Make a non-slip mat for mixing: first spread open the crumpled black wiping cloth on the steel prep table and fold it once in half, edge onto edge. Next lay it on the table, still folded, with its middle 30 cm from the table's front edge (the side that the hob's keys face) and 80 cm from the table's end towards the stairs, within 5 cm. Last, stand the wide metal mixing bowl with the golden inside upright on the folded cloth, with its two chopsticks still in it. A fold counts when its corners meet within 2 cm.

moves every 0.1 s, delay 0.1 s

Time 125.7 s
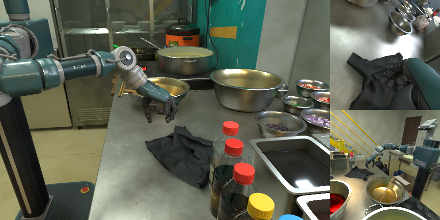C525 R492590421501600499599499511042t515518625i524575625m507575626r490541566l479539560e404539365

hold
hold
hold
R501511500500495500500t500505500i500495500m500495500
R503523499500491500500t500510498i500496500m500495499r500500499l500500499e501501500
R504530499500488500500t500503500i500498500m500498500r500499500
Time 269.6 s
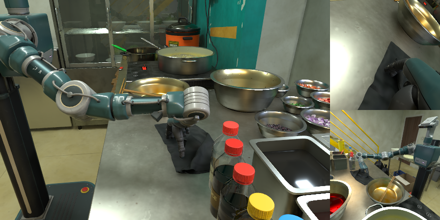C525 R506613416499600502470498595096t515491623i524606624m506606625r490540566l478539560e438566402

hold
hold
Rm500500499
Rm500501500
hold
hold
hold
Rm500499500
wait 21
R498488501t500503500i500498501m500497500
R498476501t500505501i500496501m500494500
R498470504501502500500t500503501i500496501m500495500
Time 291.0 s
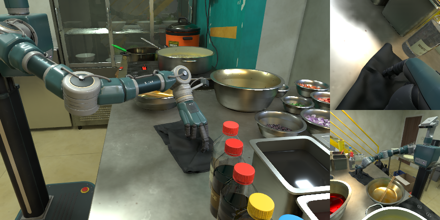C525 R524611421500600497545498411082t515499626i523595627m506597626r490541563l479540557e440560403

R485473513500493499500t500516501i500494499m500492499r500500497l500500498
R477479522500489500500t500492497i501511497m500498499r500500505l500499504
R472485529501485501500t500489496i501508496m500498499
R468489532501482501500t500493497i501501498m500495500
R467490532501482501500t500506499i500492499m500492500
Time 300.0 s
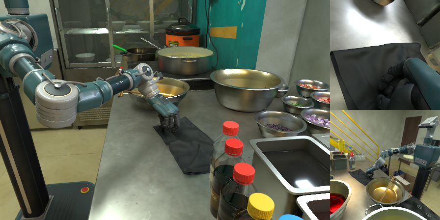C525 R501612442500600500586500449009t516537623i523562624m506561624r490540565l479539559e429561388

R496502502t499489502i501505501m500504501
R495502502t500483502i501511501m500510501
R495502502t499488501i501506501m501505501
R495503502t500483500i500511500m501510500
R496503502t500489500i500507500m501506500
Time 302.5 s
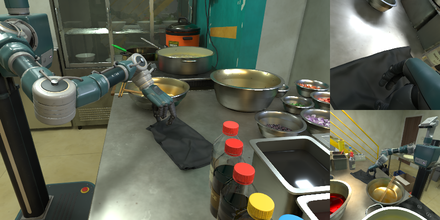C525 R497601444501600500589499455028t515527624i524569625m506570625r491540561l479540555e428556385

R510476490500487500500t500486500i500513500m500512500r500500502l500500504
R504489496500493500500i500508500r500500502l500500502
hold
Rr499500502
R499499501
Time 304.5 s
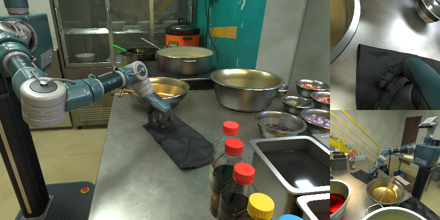C525 R490612450487599501599513496026t515525624i523566625m506567625r490540566l478539559e424558382

R494503501499500499500t500497500i500509501m500507501
R495503500500501499500t500496500i500510501m500508501
R495503500500501499500i500510501m500507501
R495503500499500499500t500495500i501511500m500509500
R495503500499500499500i501509500
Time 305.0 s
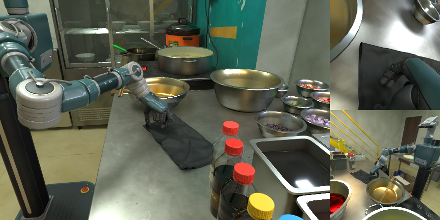C525 R489611450490600501599510496039t514521624i523575625m506575625r490540566l478539559e423558381

R495504500t501495500i501510500m500509500
R494504500500500499500t501495500i501509500
R494504500500500498500t500495500i500509500m500508501
R494504500500500498500t500495500i500508500m500507501
R495504501499501498500
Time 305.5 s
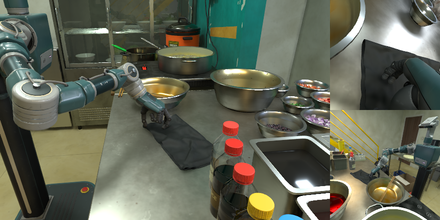C525 R487612450495600501600505496058t515513624i524588625m506585625r490540566l478539559e421558379

R496504501499501497500
R496505500500500496500i500504500m500504501
R496505500500500495500t500507500i500497501m500498501
Rt501514498i500492500m500494500r500500497l501501498
Rt501522497i499486500m500488499
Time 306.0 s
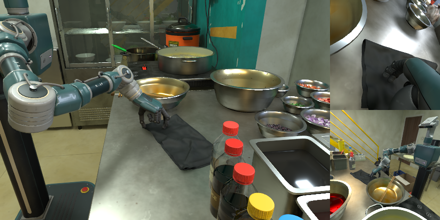C525 R486612450503600500600497496061t515512624i524589626m506587625r490540566l478539559e419559378

Rt502527495i499486499m500487498l501500497
R500501500t501517497r500500497l500500498
R497491500t500504500i500493500m500494500l500500498e500493497
R498480499t499497502e501489496
R501472498t499490503i500502500m500503501r499500501l501500500e502486496
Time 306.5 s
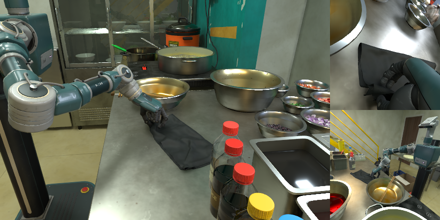C525 R486610450502600500600498496021t516536621i523573625m506572624r491540561l479540556e419558378

R506470494t499486502i501502500m500503501r499500503l500500502e501487496
R512468486500501502500t499479502i501508500m500509501r500500504l500499503
R515471482500502503500t500480501i501511500m500511500
R510482488m500510500r500500502l500500502
R502494496t500493500
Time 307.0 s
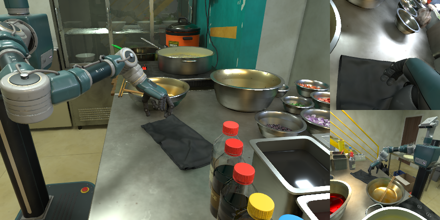C525 R491596443500600500600500494058t515511624i524584625m506584625r490540565l479539559e420551376

Rr500500501
hold
R501500500500502500500t500498500i499502500m500502500
R507502495500509499500t500497500m500503500
R512504491499516499500i500503500
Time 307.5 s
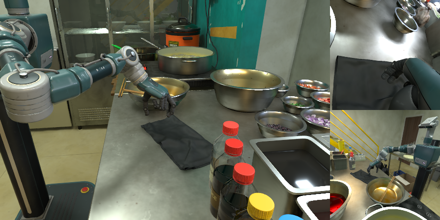C525 R492596442500600500599500489065t515507624i523587625m506587625r490540566l479539559e420551376

R514505489499519499500t500496500i500504500m500504500
R515505489500520500500
R515505489500520500500t500495500i500504500m500504500
R514504489499519499500t500497500
R514504489499519499500t500495500i500505500m500505500
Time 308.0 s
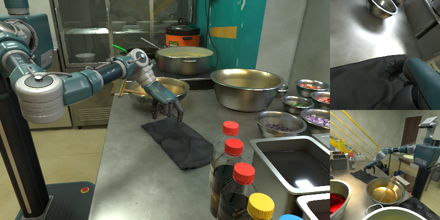C525 R499599437500600500591500459075t515502624i524592625m506592625r490540566l479539559e424554381

R515504489499519499500t500497500i500503500m500503500
R515505489499520500500t500495500i500505500m500505500e513502514
R515504489499520499500t500497500i500502500m500503500
R514504489499519499500t500495500i500505500m500505500
R513505489500519499500t500497500i500503500m500503500
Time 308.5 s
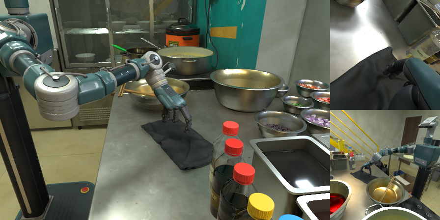C525 R507601431501600498572498430087t515496624i524598625m507598625r490540566l479539559e431556387

R512506490500519499500t500495499i500505500m500505500
R510509492499517500500
R508515495499511500500
R505519497
R501522498
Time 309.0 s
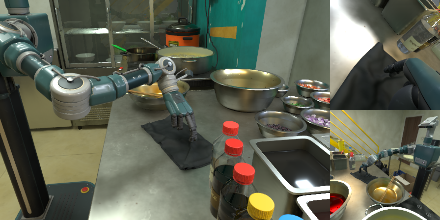C525 R513607426501600498551497414096t515490623i524604625m507603625r490540566l479539559e436559395

R501519499
R506511497
R512503494
R514502491t502502501
R514502490
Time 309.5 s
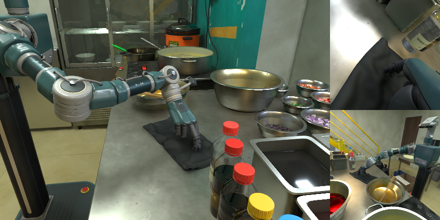C525 R517612424501600498551497414096t514488623i524604625m506603625r490540566l479539559e436562397

R514502491t502503501e505496504
R513498492t502504501m500502501
R507488496t502504501
R500477500t501505502i500498501m500499501
R492471504500497499500t500502501m500498500
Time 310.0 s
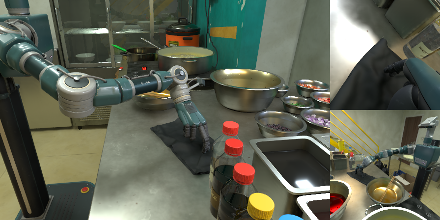C525 R523609420501600498551498414096t516492624i524603625m507604626r490540566l479539559e438559398

R484473508500493500500t499505500i500497500
R475479512500488500500i500498500m500497500
R469483516500484500500i500496499m500493499
R465486518501483501500t500504500i500495499m500490500e483493477
R464486519501483502500t500505500m500489500
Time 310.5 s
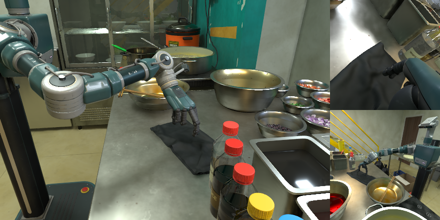C525 R510598426501600498568498427082t515498624i523594626m506596625r490540566l479539559e432555388

R465485519501483501500t500506500i500494499m500495500
R465486518501482501500t500508500m500495500
R465486518501482501500t500505500i500492500m500495500
R469488516500485501500t500505500i500496500m500495500
R481493510500491501500t500504500i500496500m500495500
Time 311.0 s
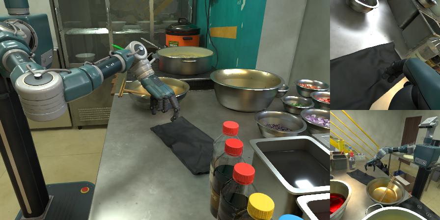C525 R493591435501600499587499450064t515507624i523585626m506586625r490540566l479539559e424552380

R493497504t500506500
Rt499500500i501500500m500499500
Rt500504500i500498500m500497500
R499498502501502501500t500499500i500499500m500499500
R498494507504508502500t500501500
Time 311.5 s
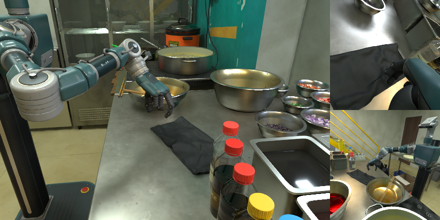C525 R492591436500600500588500452056t515511624i524583626m506582626r490540566l479539559e423552379

R496490511507513503500t500499500m500501500
R496488514508516504500
R495489513508516504500e512499511
R495491513508516504500e512497511
R494492513508516505500e511493509
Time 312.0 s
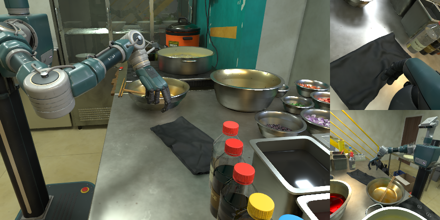C525 R490586442496599513574512434057t515511624i524583626m506583626r490540566l479539559e428552384

R495493513508516505500e510492508
R495494513507516505500e509492507
R495495513508516504500e508491506
R495496513508516504500e507490505
R494497513508516504500e506489504
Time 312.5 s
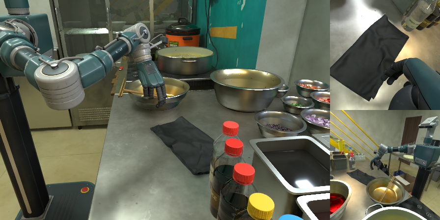C525 R488583449494595530548529417057t515511624i524583626m506583626r490540566l479539559e434548388

R494499513508516505500e505489503
R494500512508516505500e504492503
R494500513508516504500e503493502
R494502513508516504500e502493501
R494502513508516504500e502492501
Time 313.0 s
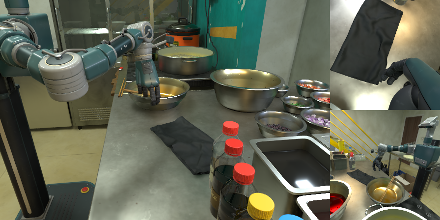C525 R485583456498590544521544412057t515511624i524583626m506583626r490540566l479539559e436543390

R494504513508516505500e501495500
R494505513508516504500e501500501
R494506513508516504500
R494506512507514504500
R496504508
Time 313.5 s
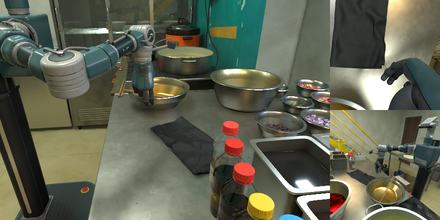C525 R483586463506583556493556417057t515511624i524583626m506583626r490540566l479539559e437543391

R498501503502502501500
hold
hold
hold
R500509508
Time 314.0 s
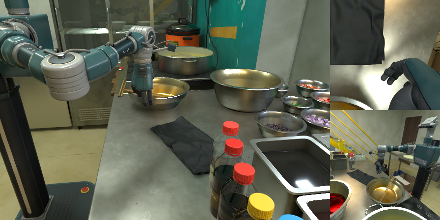C525 R483586463506582557491557419057t515511624i524583626m506583626r490540566l479539559e437544391

R501518515
R502523519
R502521519
R502522518
R502522518
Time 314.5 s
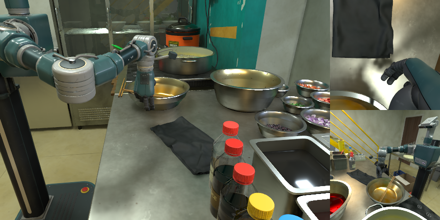C525 R484597472506582557491557419057t515511624i524583626m506583626r490540566l479539559e440549397

R501522518
R501520517
R500513511
hold
hold
